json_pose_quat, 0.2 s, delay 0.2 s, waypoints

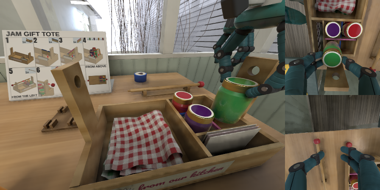R 510 -381 162, 0 0 -100, -100 0 0, 41, tips 0 -29 145, 12 28 147, -12 28 147. L 335 -234 158, 0 -10 -99, 100 0 0, 43, tips 0 30 145, 12 -30 146, -12 -28 146. Base. Head -10 30. Camera 197 -16 228, 85 -15 -50, -17 -99 0
{"right": {"position": [0.510, -0.381, 0.162], "rotation": [0.002, -0.706, 0.708, 0.002], "gripper": 0.041, "thumb": [0.000, -0.029, 0.145], "index": [0.012, 0.028, 0.147], "middle": [-0.012, 0.028, 0.147]}, "left": {"position": [0.335, -0.234, 0.158], "rotation": [0.038, 0.707, 0.705, -0.036], "gripper": 0.043, "thumb": [0.000, 0.030, 0.145], "index": [0.012, -0.030, 0.146], "middle": [-0.012, -0.028, 0.146]}, "base": [0.000, 0.000, 0.000], "head": [-0.173, 0.522]}

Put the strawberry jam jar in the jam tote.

{"right": {"rotation": [0.001, -0.710, 0.705, 0.001], "gripper": 0.040, "index": [0.012, 0.027, 0.146], "middle": [-0.012, 0.028, 0.146]}, "left": {"position": [0.335, -0.235, 0.149], "rotation": [0.039, 0.710, 0.702, -0.035], "gripper": 0.029, "thumb": [0.000, 0.008, 0.139], "index": [0.012, -0.012, 0.141], "middle": [-0.012, -0.012, 0.142]}, "head": [-0.175, 0.522]}
